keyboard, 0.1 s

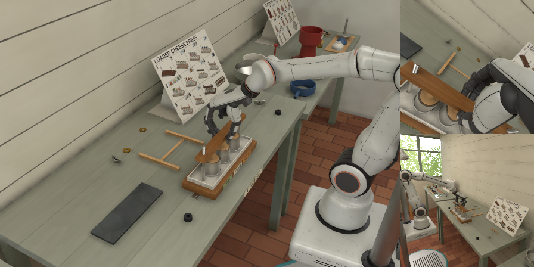R 78 787 1155, 0 100 -1, -87 0 50, 28, tips 21 43 176, 33 92 177, 9 92 177, -14 61 79, -31 59 72. Camera 1772, 0 56 83, 100 0 0

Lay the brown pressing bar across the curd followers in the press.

> f3 x15
